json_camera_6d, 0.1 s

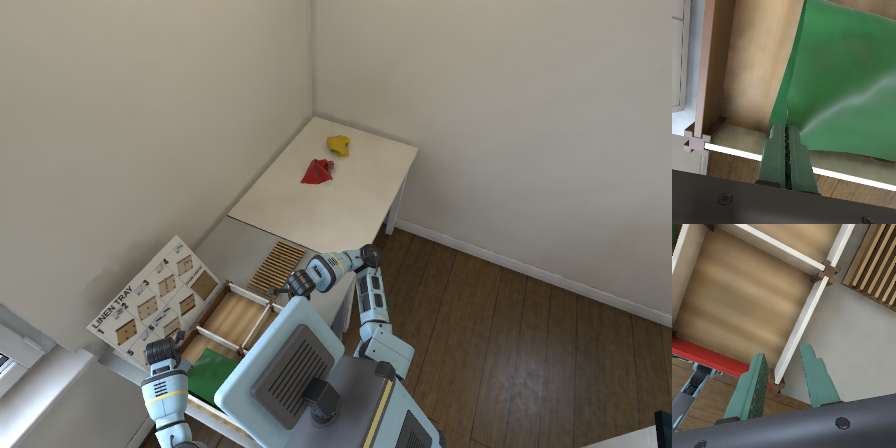R -156 304 1314, -23 55 80, -21 -83 51, 32. L -528 512 1245, -4 64 77, 92 32 -21, 2. Base. Camera 2191, 4 -64 -77
{"right": {"position": [-0.156, 0.304, 1.314], "rotation": [-0.951, 0.057, -0.305, -0.214, -0.833, 0.511], "gripper": 0.032}, "left": {"position": [-0.528, 0.512, 1.245], "rotation": [0.381, -0.703, 0.600, 0.924, 0.317, -0.215], "gripper": 0.002}, "base": [0.000, 0.000, 0.000]}

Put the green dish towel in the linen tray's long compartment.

{"right": {"position": [-0.156, 0.304, 1.314], "rotation": [-0.951, 0.057, -0.305, -0.214, -0.833, 0.511], "gripper": 0.032}, "left": {"position": [-0.528, 0.512, 1.245], "rotation": [0.381, -0.703, 0.600, 0.924, 0.317, -0.214], "gripper": 0.001}, "base": [0.000, 0.000, 0.000]}
